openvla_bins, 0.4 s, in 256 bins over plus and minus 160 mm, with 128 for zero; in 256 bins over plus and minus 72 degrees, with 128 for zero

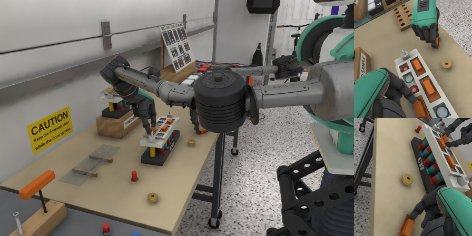R 98 39 1024, 0 93 38, -78 24 -58, 22, tips 15 21 124, 15 73 125, 7 43 74, -10 40 66, -21 39 60. L -83 28 846, 19 95 23, -27 28 -92, 12, tips 15 -28 125, 16 -66 125, 6 -45 63, -10 -43 56, -22 -42 51. Base. Camera 1298, 0 -92 -38

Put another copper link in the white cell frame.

128 128 128 128 128 128 58 128 128 128 128 128 128 128 128 128 128 128 128 128 128 128 131 131 126 140 122 142 0 128 128 128 128 128 128 128 128 128 128 128 128 128 128 128 128 128 128
